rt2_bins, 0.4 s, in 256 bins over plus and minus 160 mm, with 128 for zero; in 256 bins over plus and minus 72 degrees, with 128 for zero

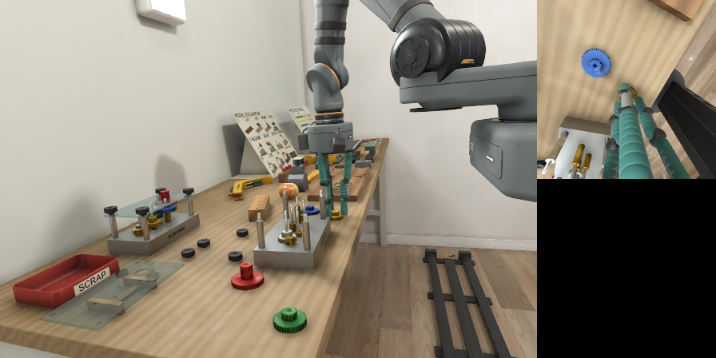R 417 -160 823, 0 0 -100, -44 -90 0, 29. Base. Camera 268 638 1062, 35 -92 -19, -94 -34 -8

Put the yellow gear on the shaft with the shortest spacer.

0 128 128 128 128 128 128 255 128 128 128
